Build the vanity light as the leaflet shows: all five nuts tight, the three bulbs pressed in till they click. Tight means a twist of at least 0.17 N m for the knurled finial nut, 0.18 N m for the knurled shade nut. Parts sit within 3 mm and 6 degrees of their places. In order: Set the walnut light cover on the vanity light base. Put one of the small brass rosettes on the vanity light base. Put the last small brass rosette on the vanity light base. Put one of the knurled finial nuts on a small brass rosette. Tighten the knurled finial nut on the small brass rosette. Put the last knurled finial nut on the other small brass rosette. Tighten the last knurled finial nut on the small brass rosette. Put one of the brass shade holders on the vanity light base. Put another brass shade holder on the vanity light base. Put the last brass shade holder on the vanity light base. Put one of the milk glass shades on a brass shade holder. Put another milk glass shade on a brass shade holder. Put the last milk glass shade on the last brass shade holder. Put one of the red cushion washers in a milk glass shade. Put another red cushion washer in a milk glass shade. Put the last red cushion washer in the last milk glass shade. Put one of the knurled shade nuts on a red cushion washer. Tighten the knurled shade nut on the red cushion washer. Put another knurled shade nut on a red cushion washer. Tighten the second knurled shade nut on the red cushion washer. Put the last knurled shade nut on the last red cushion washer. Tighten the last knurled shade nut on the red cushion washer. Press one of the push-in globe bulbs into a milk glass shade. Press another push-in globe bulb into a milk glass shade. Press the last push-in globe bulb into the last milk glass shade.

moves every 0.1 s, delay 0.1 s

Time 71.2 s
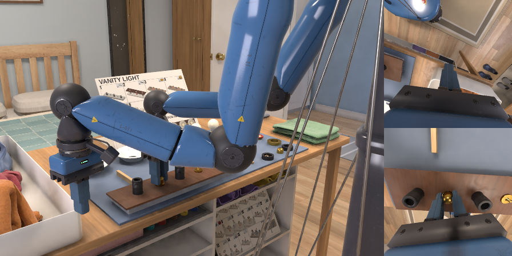C518 R475621492500600500567500574024e554557497 L441602419500600500439500421000e517566416

R500504500500557500500
R500504500500557500500
R500504500500557500500
R500504500500558500500
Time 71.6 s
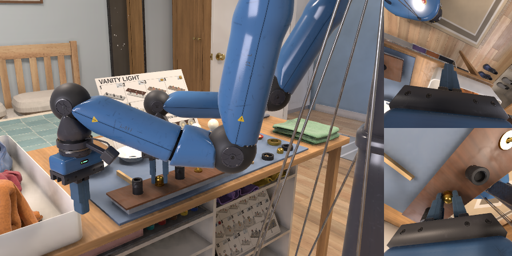C518 R475621492500600500600500496024e554557498 L441602419500600500439500421000e517566416

R500504500500558500500
R500504500500557500500
R499504500500557500500
R499504500500557500500
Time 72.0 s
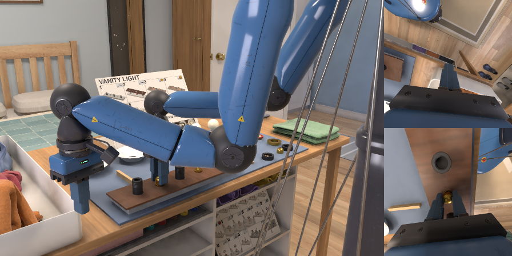C518 R475621492500600500560500420024e554557497 L441602419500600500439500421000e518566416

R499504500500557500500
R499504500500558500500
R499504500500558500500
R499504500500557500500
